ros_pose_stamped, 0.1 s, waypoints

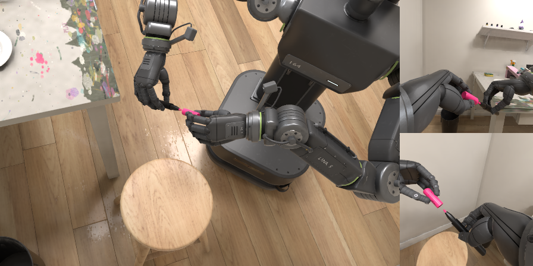R 450 -312 817, 20 54 -82, 98 -18 11, 9, tips 13 30 104, 18 53 107, 4 52 107, -10 50 102, -23 65 91. L 472 -228 873, -17 -81 -57, -84 42 -35, 7, tips 12 -29 104, 17 -51 105, 3 -47 105, -11 -45 102, -23 -46 92. Camera 818 -153 1537, -43 -6 -90, -44 89 15
right_pose: {position: {x: 0.4503, y: -0.3119, z: 0.8173}, orientation: {x: -0.723, y: -0.623, z: -0.262, w: 0.146}}
right_gripper: {position: 0.0092}
right_thumb: {thumb_x: 0.0125, thumb_y: 0.0304, thumb_z: 0.1041}
right_index: {index_x: 0.0181, index_y: 0.0528, index_z: 0.1066}
right_middle: {middle_x: 0.0043, middle_y: 0.0515, middle_z: 0.1066}
right_ring: {ring_x: -0.0100, ring_y: 0.0499, ring_z: 0.1023}
right_little: {little_x: -0.0229, little_y: 0.0647, little_z: 0.0914}
left_pose: {position: {x: 0.4724, y: -0.2285, z: 0.8731}, orientation: {x: 0.398, y: -0.791, z: 0.365, w: 0.289}}
left_gripper: {position: 0.0074}
left_thumb: {thumb_x: 0.0124, thumb_y: -0.0294, thumb_z: 0.1041}
left_index: {index_x: 0.0174, index_y: -0.0514, index_z: 0.1051}
left_middle: {middle_x: 0.0030, middle_y: -0.0474, middle_z: 0.1049}
left_ring: {ring_x: -0.0105, ring_y: -0.0447, ring_z: 0.1025}
left_little: {little_x: -0.0235, little_y: -0.0456, little_z: 0.0916}

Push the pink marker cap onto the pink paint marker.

right_pose: {position: {x: 0.4509, y: -0.3125, z: 0.8173}, orientation: {x: -0.725, y: -0.621, z: -0.260, w: 0.146}}
right_gripper: {position: 0.0000}
right_thumb: {thumb_x: 0.0143, thumb_y: 0.0650, thumb_z: 0.0841}
right_index: {index_x: 0.0171, index_y: 0.0382, index_z: 0.1017}
right_middle: {middle_x: 0.0043, middle_y: 0.0387, middle_z: 0.1008}
right_ring: {ring_x: -0.0099, ring_y: 0.0446, ring_z: 0.1006}
right_little: {little_x: -0.0228, little_y: 0.0645, little_z: 0.0914}
left_pose: {position: {x: 0.4691, y: -0.2401, z: 0.8647}, orientation: {x: 0.394, y: -0.792, z: 0.364, w: 0.292}}
left_gripper: {position: 0.0000}
left_thumb: {thumb_x: 0.0142, thumb_y: -0.0427, thumb_z: 0.0998}
left_index: {index_x: 0.0168, index_y: -0.0418, index_z: 0.1019}
left_middle: {middle_x: 0.0034, middle_y: -0.0437, middle_z: 0.1032}
left_ring: {ring_x: -0.0105, ring_y: -0.0446, ring_z: 0.1020}
